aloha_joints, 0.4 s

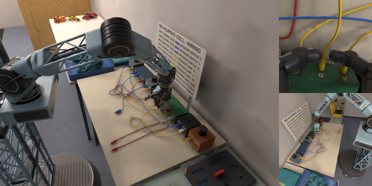R joints 23 63 40 91 -50 51 -70, 766 32 44, -8 -3 -100, -32 95 -1, 11, tips 0 -18 158, 30 121 160, 0 16 160, -30 120 161. Torso joints 606. Base. Camera 413 -843 909, 19 76 -62, 97 -23 1
[0.401, 1.105, 0.693, 1.584, -0.881, 0.887, -1.229, 0.07, 0.000, -0.018, 0.158, 0.030, 0.121, 0.160, 0.000, 0.016, 0.160, -0.030, 0.120, 0.161, 0.606, 0.000, 0.000, 0.000]

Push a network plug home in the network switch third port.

[0.415, 1.063, 0.706, 1.614, -0.859, 0.898, -1.225, 0.09, 0.000, -0.021, 0.158, 0.030, 0.125, 0.157, 0.000, 0.018, 0.160, -0.030, 0.124, 0.157, 0.606, 0.000, 0.000, 0.000]
